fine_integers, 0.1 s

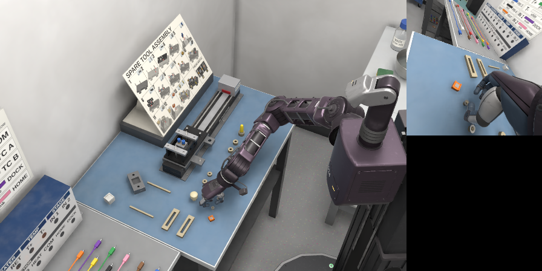R 471 -128 876, 0 0 -100, 97 26 0, 10, tips 14 23 91, 14 55 92, 6 36 62, -8 33 56, -18 32 50. Base. Camera 513 865 2391, -1 -66 -75, -100 3 -2
47083,-12849,87629,19152,24887,-21,1026,1435,2303,9073,1440,5549,9163,558,3628,6192,-848,3333,5586,-1809,3231,4992,0,0,0

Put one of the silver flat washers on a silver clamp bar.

47169,-12849,87491,19142,24898,-25,1084,1462,2207,9161,1428,5534,9164,556,3631,6187,-851,3341,5600,-1784,3224,4983,-6,3,0
